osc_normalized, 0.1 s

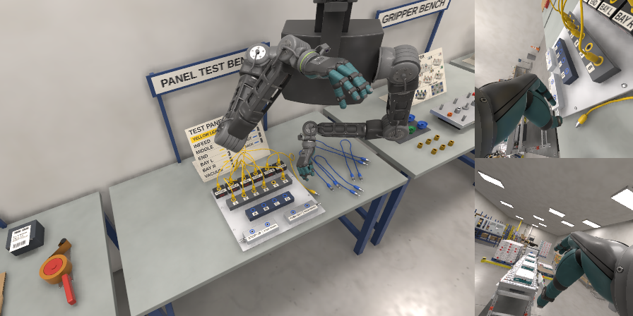R 439 58 738, 47 60 -65, 63 28 72, 96, tips 15 -12 123, 21 106 124, 4 106 125, -13 107 122. L 111 -11 111, 27 44 -86, -85 53 0, 15, tips 15 -26 124, 15 -68 125, 6 -44 74, -10 -40 66. Base. Camera 1067 -33 1109, -70 -24 -68, -25 97 -9

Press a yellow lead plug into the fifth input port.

[0.000, 0.000, 0.000, 0.000, 0.000, 0.000, -1.00, 0.000, 0.000, 0.000, 0.000, 0.000, 0.000, 0.000, 0.000, 0.000, 0.000, 0.000, 0.000, 0.012, 0.037, -0.099, 0.066, -0.051, 0.056, 0.69, 0.000, 0.000, 0.000, 0.000, 0.000, 0.000, 0.000, 0.000, 0.000, 0.000, 0.000, 0.000, 0.000, 0.000, 0.000]
